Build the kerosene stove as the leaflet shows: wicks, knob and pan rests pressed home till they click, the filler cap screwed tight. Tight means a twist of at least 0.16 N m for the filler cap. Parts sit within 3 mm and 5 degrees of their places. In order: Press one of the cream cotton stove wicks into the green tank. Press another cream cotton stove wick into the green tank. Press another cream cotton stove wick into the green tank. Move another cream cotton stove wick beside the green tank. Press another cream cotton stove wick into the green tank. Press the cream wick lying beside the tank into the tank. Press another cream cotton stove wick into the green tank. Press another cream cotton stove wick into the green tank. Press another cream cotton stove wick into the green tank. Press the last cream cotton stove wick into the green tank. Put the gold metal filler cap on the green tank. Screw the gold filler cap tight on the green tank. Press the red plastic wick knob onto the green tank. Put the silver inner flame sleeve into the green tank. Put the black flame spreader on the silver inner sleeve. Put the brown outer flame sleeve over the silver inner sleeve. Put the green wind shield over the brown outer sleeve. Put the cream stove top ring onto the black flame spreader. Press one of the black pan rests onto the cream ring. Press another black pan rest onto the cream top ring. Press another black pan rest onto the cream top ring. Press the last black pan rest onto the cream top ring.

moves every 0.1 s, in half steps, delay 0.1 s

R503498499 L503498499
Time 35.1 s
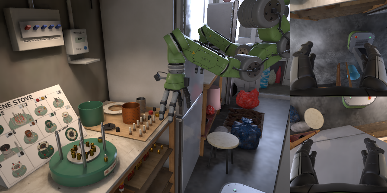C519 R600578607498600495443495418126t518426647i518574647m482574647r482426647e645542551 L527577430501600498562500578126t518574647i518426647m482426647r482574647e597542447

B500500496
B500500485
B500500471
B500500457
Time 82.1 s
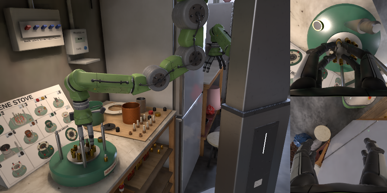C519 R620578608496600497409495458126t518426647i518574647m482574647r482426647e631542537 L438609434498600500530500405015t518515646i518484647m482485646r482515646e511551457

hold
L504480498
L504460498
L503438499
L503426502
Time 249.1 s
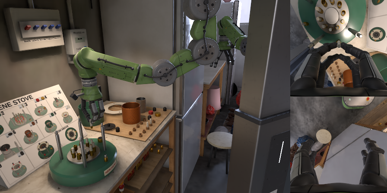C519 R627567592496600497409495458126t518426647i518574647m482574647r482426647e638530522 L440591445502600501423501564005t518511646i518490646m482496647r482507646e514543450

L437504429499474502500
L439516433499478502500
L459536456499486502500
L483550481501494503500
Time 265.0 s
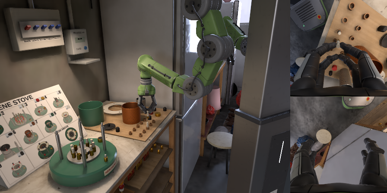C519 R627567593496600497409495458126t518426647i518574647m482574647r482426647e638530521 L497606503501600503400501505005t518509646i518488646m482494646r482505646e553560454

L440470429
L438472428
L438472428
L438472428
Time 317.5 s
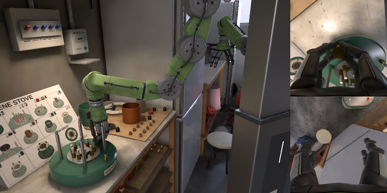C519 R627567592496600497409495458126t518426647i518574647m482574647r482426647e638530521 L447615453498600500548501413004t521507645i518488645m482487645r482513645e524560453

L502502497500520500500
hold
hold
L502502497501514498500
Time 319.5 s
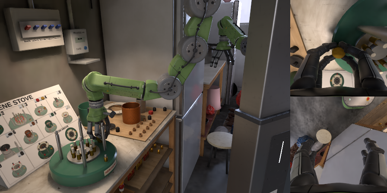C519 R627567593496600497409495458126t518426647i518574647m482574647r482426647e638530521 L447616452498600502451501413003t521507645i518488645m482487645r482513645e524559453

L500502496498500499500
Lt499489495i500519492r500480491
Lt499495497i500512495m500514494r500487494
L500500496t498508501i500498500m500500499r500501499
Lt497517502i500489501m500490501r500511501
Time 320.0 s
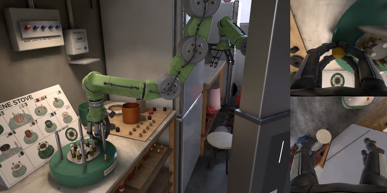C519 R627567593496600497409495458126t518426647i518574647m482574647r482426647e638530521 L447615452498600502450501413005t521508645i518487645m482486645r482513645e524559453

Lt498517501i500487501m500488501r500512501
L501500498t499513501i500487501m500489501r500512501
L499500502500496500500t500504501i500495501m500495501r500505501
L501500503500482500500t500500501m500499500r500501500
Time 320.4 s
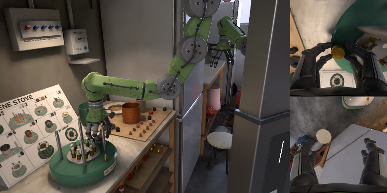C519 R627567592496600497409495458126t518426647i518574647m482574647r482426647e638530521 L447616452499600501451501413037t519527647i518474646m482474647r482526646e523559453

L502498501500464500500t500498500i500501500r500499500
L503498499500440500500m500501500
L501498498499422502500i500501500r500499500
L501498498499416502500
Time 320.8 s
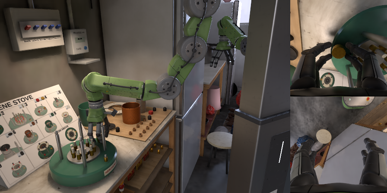C519 R627567593496600497409495458126t518426647i518574647m482574647r482426647e638530521 L447616452498600500490500400035t519525647i518474647m482475647r482526646e523559453

L503498499500414500500
L503498499502414501500
L501498498502414501500
L501498498500414500500
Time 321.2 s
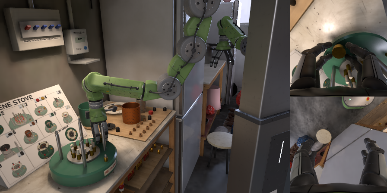C519 R627567592496600497409495458126t518426647i518574647m482574647r482426647e638530521 L447616453498600499552501414034t519525647i518475647m482475647r482525646e524559453

L503498499500412500500
L503498499500414500500
L503498499500414500500
L501500498500414500500
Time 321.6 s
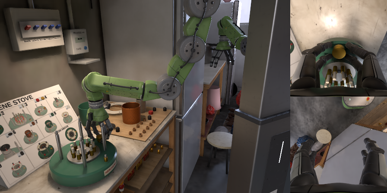C519 R627567592496600497409495458126t518426647i518574647m482574647r482426647e638530521 L447616453499600498593500463034t519525647i518475647m482475647r482525646e523559453

L503500499500414500500
L503498499500414500500
L503498499500416500500
L503498499499432502500
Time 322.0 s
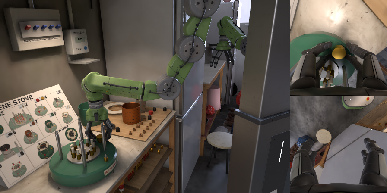C519 R627567592496600497409495458126t518426647i518574647m482574647r482426647e638530521 L446616453501600498597500525034t519525647i518475647m482475647r482525646e523560453

L503498499499450502500
L501498498502474501500
L501498498502492501500
hold
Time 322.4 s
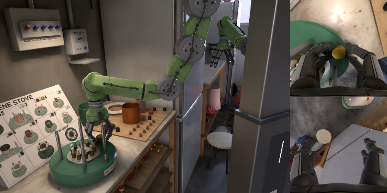C519 R627567592496600497409495458126t518426647i518574647m482574647r482426647e638530521 L446616453501600498588500547034t519525647i518475647m482475647r482525646e523560453

hold
Lt500495500i500505500m500505500r500495500
hold
Lt500495500i500505500m500505500r500495500
L503498499t500495500i500505500m500505500r500495500
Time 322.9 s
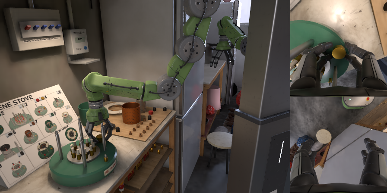C519 R627567592496600497409495458126t518426647i518574647m482574647r482426647e638530521 L446616453500600498588501547027t519521647i518478647m482478647r482522647e523560453

Lt500495500i500505500m500505500r500495500
Lt500495500i500505500m500505500r500495500
Lt500495500i500505500m500505500r500495500
Lt500500499i500505500m500501500r500500499
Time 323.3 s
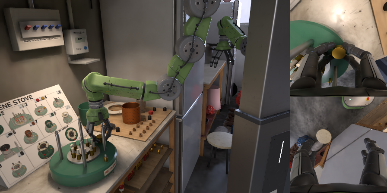C519 R627567592496600497409495458126t518426647i518574647m482574647r482426647e638530521 L446616453500600498588501547016t519516647i518484647m482483647r482517647e524560453

Lt500496498i500505498m500506498r500495498
Lt500489496i500515494m500516494r500485494
Lt500482492i500523488m500524488r500475489
Lt500481491i500525487m500526487r500474487
Lt499483492r500475488
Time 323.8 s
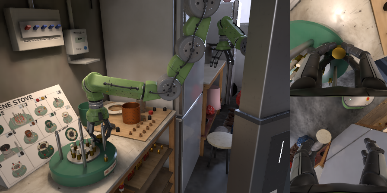C519 R627567592496600497409495458126t518426647i518574647m482574647r482426647e638530521 L446616453500600498588500547008t520512645i518488646m482486646r482514646e524560453

L503496499500508500500
L503496499500524500500
L503496499500534500500
L503496499500538500500
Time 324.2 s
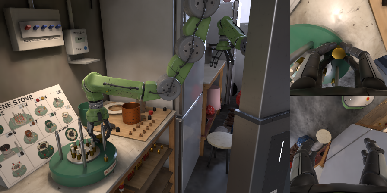C519 R627567592496600497409495458126t518426647i518574647m482574647r482426647e638530521 L446616453500600498594500534005t520509645i518488646m482487646r482514646e523560453

L503496499500538500500
L503498499500538500500
L503498499502538501500
L503498499502538501500
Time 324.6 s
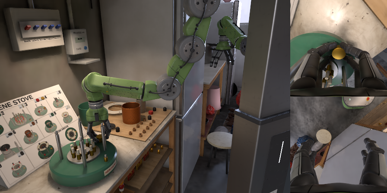C519 R627567592496600497409495458126t518426647i518574647m482574647r482426647e638530521 L446616453500600498600500506005t520509645i518488646m482487646r482514646e523560453

L503498499500538500500
L503498499500538500500
L503498499500538500500
L503498499500538500500
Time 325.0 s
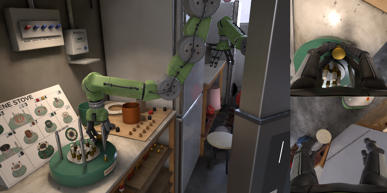C519 R627567592496600497409495458126t518426647i518574647m482574647r482426647e638530521 L447616453499600498597500477005t520509645i518488646m482487646r482514646e524560453

L503498499500530500500
hold
hold
hold
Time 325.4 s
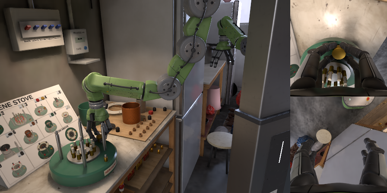C519 R627567592496600497409495458126t518426647i518574647m482574647r482426647e638530521 L447616453499600498594500465005t520509645i518488646m482487646r482514646e524560453

L504498498500514500500
L504498498500526500500
L503498499500530500500e498508499
L503498499502530501500
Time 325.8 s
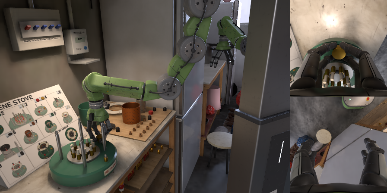C519 R627567593496600497409495458126t518426647i518574647m482574647r482426647e638530521 L447616453499600498587500451005t520509645i518488646m482487646r482514646e524560453

L503498499502532501500
L501498498500532500500
L501498498500530500500
L502498497500530500500
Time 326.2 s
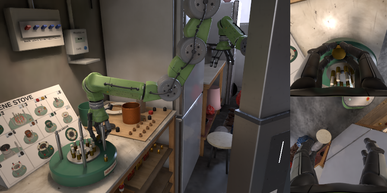C519 R627567592496600497409495458126t518426647i518574647m482574647r482426647e638530521 L447616453498600499574501432005t520509645i518488646m482487646r482514646e524561453

L502498497500530500500
L502498497500528500500
L502498497500518500500
hold
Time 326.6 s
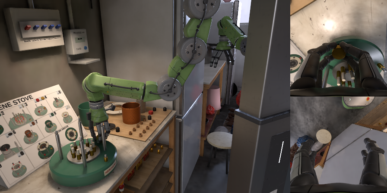C519 R627567593496600497409495458126t518426647i518574647m482574647r482426647e638530521 L447617453498600499559501420005t520509645i518488646m482487646r482514646e524560453

hold
L501498498500516500500
L501498498500532500500
L501498498500536500500
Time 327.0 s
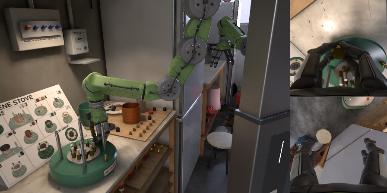C519 R627567593496600497409495458126t518426647i518574647m482574647r482426647e638530521 L447617453498600499549500413005t520509645i518488646m482487646r482514646e524560453

L501498498500536500500
L501498498500538500500
L501498498500536500500
L501498498500522500500
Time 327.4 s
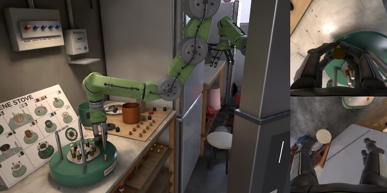C519 R627567593496600497409495458126t518426647i518574647m482574647r482426647e638530521 L448617453498600500524500403005t520509645i518488646m482487646r482514646e524560453

hold
hold
L501498498500514500500
L501498498500530500500
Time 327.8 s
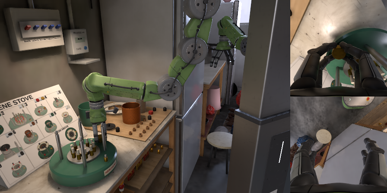C519 R627567593496600497409495458126t518426647i518574647m482574647r482426647e638530521 L448617453498600500517500401005t520509645i518488646m482487646r482514646e524560453

L501498498500538500500
L501498498500538500500
L501498498500538500500
L500498500501536498500
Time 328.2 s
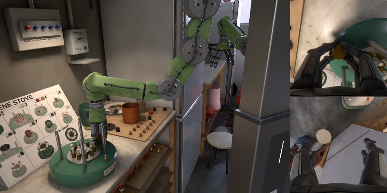C519 R627567592496600497409495458126t518426647i518574647m482574647r482426647e638530521 L448617453498600500489500401005t520509645i518488646m482487646r482514646e524560453

L500498500501522498500
L501498498500508500500
hold
hold
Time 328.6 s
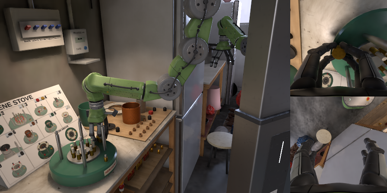C519 R627567592496600497409495458126t518426647i518574647m482574647r482426647e638530522 L448617452498600501479500402005t520509645i518488646m482487646r482514646e524560453

L500498500500510500500
L500498500500522500500
L500498500500528500500
L500498500500528500500
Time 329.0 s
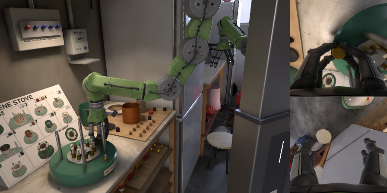C519 R627567592496600497409495458126t518426647i518574647m482574647r482426647e638530522 L448617452498600501467500406005t520509645i518488646m482487646r482514646e524560453

L500498500500528500500
L500498500500526500500
L500498500500518500500
hold
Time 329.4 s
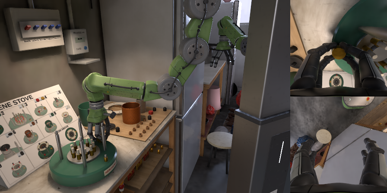C519 R627567592496600497409495458126t518426647i518574647m482574647r482426647e638530522 L448617452498600501451500413005t520509645i518488646m482487646r482514646e524560453

hold
L500496500m500524488r500476488
Lt499494496i500515492m500516492r500483492
Lt499506500i500499498m500501498r500499498
Lt499514502i500488501m500490501r500509501
Lt499515502i500486501m500488501r500511501
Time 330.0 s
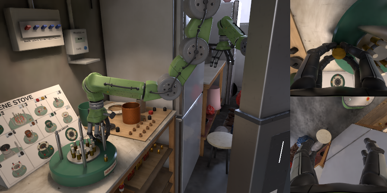C519 R627567592496600497409495458126t518426647i518574647m482574647r482426647e638530522 L448617452498600501450500413010t520513645i518487645m482485645r482516645e524560453

L499496497500496500500t498513502i500487502m500488501r500511501
L502498497500482500500t499504500i500495500m500495500r500505500
L504498498500464500500i500499500m500499500r500501500
L503498499500440500500t500498500i500501500r500499500
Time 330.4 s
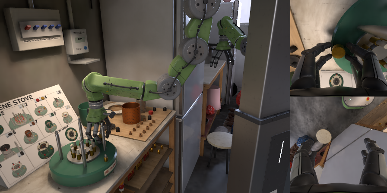C519 R627567592496600497409495458126t518426647i518574647m482574647r482426647e638530521 L447616452498600501458500409037t518527647i518474646m482474646r482526646e524560453

L503498499500422500500
L503500499500414500500
L503500499502414501500
L500498500502414501500
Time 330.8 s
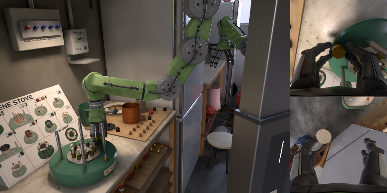C519 R627567592496600497409495458126t518426647i518574647m482574647r482426647e638530521 L447616453498600500514500401034t518525647i518475646m482475647r482525646e524560453

L501498498500414500500
L503498499500414500500
L503498499500414500500
L503498499500414500500
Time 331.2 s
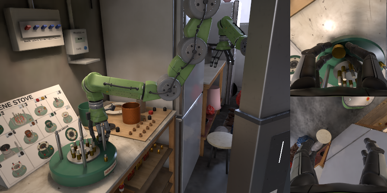C519 R627567592496600497409495458126t518426647i518574647m482574647r482426647e638530521 L447616453498600499571500429034t518525647i518475646m482475647r482525646e523560453

L503498499500414500500
L503498499500414500500
L501498498500414500500
L501498498500414500500
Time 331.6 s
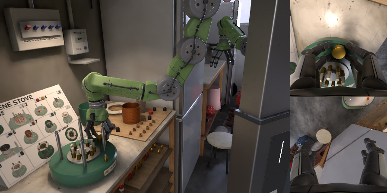C519 R627567592496600497409495458126t518426647i518574647m482574647r482426647e638530521 L447616453500600498599500486034t518525647i518475646m482475647r482525646e523560453

L503498499500416500500
L503498499499430502500
L503498499499450502500
L503498499500474500500
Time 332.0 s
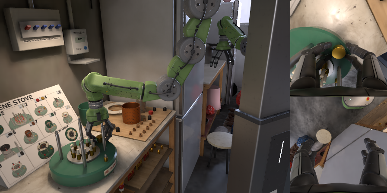C519 R627567592496600497409495458126t518426647i518574647m482574647r482426647e638530521 L446616453501600497591501541034t518525647i518475646m482475647r482525646e523561453

hold
hold
hold
Lt500495500i500505500m500505500r500495500
hold
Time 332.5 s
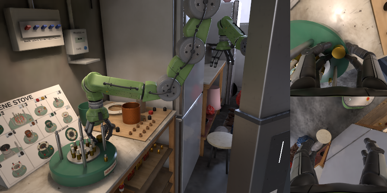C519 R627567592496600497409495458126t518426647i518574647m482574647r482426647e638530521 L446616453501600498588500547034t518525647i518475646m482475647r482525646e523561453

Lt500495500i500505500m500505500r500495500
Lt500495500i500505500m500505500r500495500
Lt500495500i500505500m500505500r500495500
Lt500495500i500505500m500505500r500495500
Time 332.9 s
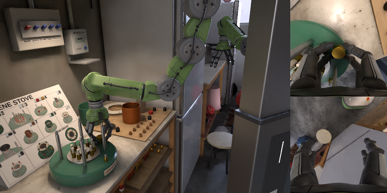C519 R627567592496600497409495458126t518426647i518574647m482574647r482426647e638530521 L446616453501600498588500547018t518517647i518482646m482482647r482518647e523561453

Lt500495500i500505500m500505500r500495500
Lt500500499i500505500m500501500r500499500
Lt500495498i500506498m500507498r500494498
Lt500487494i500516492m500518492r500483492
Lt500480491i500526486m500527486r500473486
Lt500480490i500527485m500528485r500472485
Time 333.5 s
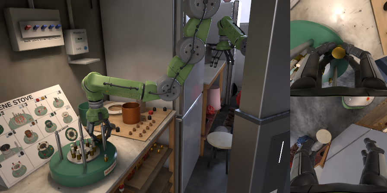C519 R627567592496600497409495458126t518426647i518574647m482574647r482426647e638530521 L446616453501600498588500547011t519514646i518487646m482486646r482514646e523561453

Li500526486r500473486
Li500525487
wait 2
L501494498
hold
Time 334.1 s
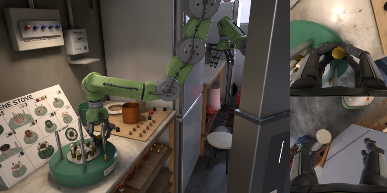C519 R627567592496600497409495458126t518426647i518574647m482574647r482426647e638530521 L446616453501600498588500547005t520509645i518488645m482487646r482514645e523561453

hold
L503494499502514501500
L503494499502530501500
L503494499500538500500
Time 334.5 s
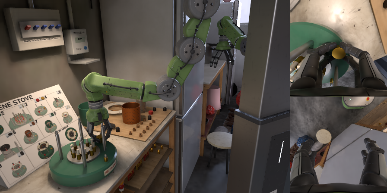C519 R627567592496600497409495458126t518426647i518574647m482574647r482426647e638530521 L446616453501600498593500537005t520509644i518488645m482487646r482514645e523561453

L503494499500536500500
L503494499502522501500
hold
hold
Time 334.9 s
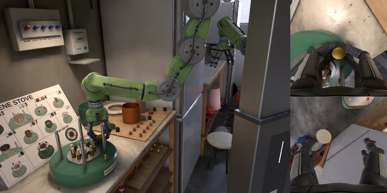C519 R627567592496600497409495458126t518426647i518574647m482574647r482426647e638530521 L446616453500600498598500521005t520509644i518488645m482487646r482514645e523561453

L503494499499516502500
L503494499499532502500
L504494498500536500500
L502494497500534500500
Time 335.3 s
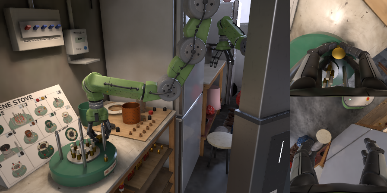C519 R627567592496600497409495458126t518426647i518574647m482574647r482426647e638530521 L447616453500600498600501503005t520509644i518488645m482487646r482514645e524561453

L502494497500522500500
hold
hold
L504494498502516501500
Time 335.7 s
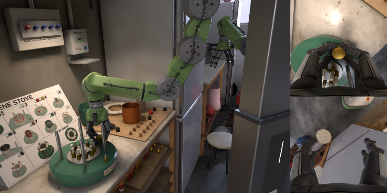C519 R627567593496600497409495458126t518426647i518574647m482574647r482426647e638530521 L447616453500600497600500493005t520509644i518488645m482487645r482514645e523560453

L504494498502532501500
L503496499500536500500
L503494499500534500500
L503494499500522500500
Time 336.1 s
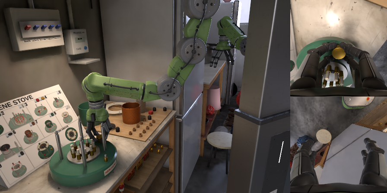C519 R627567592496600497409495458126t518426647i518574647m482574647r482426647e638530521 L447616453499600498596500472005t520509644i518488645m482487645r482514645e524560453

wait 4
L504494498
hold
hold
L504494498500516500500
L504494498500532500500
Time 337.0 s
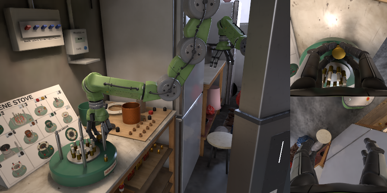C519 R627567593496600497409495458126t518426647i518574647m482574647r482426647e638530521 L447616453499600498594500465005t520509644i518488645m482487646r482514645e524560453

L504494498500538500500
L504494498500536500500
L504494498500522500500
hold
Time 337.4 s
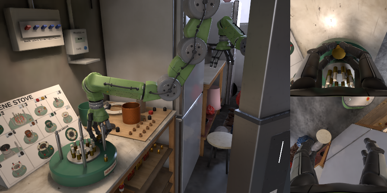C519 R627567593496600497409495458126t518426647i518574647m482574647r482426647e638530521 L447617453498600498582500443005t520509644i518488645m482487646r482514645e524560453

hold
L504494498502516501500
L504494498502532501500
L503494499500538500500
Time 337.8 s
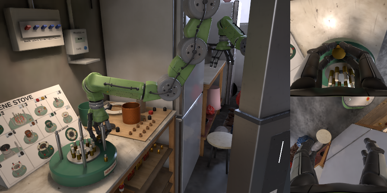C519 R627567592496600497409495458126t518426647i518574647m482574647r482426647e638530521 L447617453498600499576501436005t520509644i518488645m482487646r482514645e524560453

L503494499500536500500
L503494499500522500500
hold
hold
